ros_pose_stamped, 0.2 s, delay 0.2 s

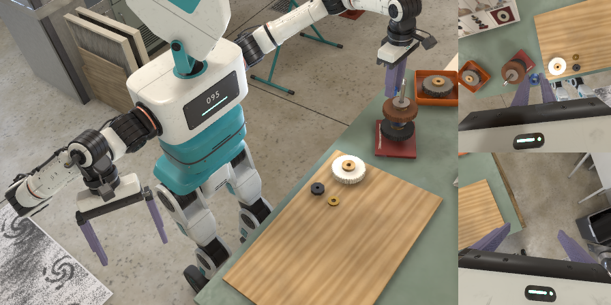R 367 -443 339, 31 -14 -94, -42 -91 0, 128. L 493 377 303, 0 -1 -100, 0 -100 1, 25. Camera 982 -548 1166, -57 39 -72, 68 72 -15
right_pose: {position: {x: 0.3673, y: -0.4427, z: 0.3393}, orientation: {x: 0.962, y: -0.212, z: 0.169, w: 0.037}}
right_gripper: {position: 0.1280}
left_pose: {position: {x: 0.4928, y: 0.3767, z: 0.3028}, orientation: {x: 1.000, y: 0.001, z: 0.002, w: 0.003}}
left_gripper: {position: 0.0250}

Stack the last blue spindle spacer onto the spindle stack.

right_pose: {position: {x: 0.3674, y: -0.4427, z: 0.3398}, orientation: {x: 0.962, y: -0.212, z: 0.170, w: 0.037}}
left_pose: {position: {x: 0.4791, y: 0.4399, z: 0.3084}, orientation: {x: 1.000, y: 0.001, z: 0.001, w: 0.000}}
left_gripper: {position: 0.0192}
